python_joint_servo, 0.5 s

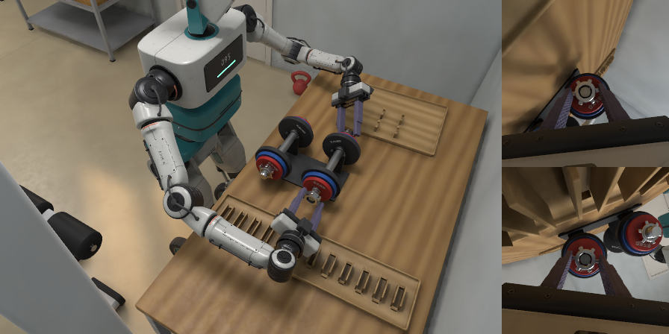R joints 55 34 -41 46 128 -98 116, 539 -174 85, -14 96 -22, -87 -1 49, 55. L joints 25 43 -20 101 -83 58 -99, 533 127 87, 37 -85 -38, 71 0 71, 55. Torso joints 331. Base. Camera 737 -810 988, -35 55 -76, 86 52 -1
right.servo_j([0.963, 0.602, -0.716, 0.800, 2.237, -1.705, 2.030])
right.gripper.move(0.055)
left.servo_j([0.441, 0.745, -0.348, 1.764, -1.443, 1.021, -1.728])
left.gripper.move(0.055)
torso.move(0.331)
base.move(0.000, 0.000, 0.000)

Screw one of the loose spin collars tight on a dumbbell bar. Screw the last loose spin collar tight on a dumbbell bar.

right.gripper.move(0.070)
left.servo_j([0.444, 0.745, -0.347, 1.762, -1.442, 1.022, -1.730])
left.gripper.move(0.070)
